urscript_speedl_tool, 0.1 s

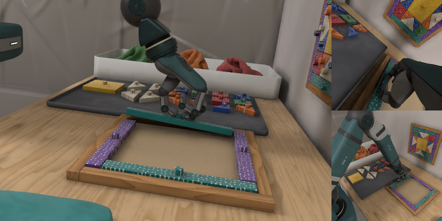R 50 211 662, -8 100 6, 98 9 -19, 3, tips 18 32 107, 19 55 109, 6 44 67. Base. Camera 1033, 3 28 96, 100 -9 0

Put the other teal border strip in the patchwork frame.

speedl(in_tool([0.006, 0.009, 0.036, 0.00, 0.00, 0.00]), a=5)
rq_move(254)
set_thumb([0.000, 0.000, 0.000])
set_index([0.000, 0.000, 0.000])
set_middle([0.000, 0.000, 0.000])
set_base([0.000, 0.000, 0.00])
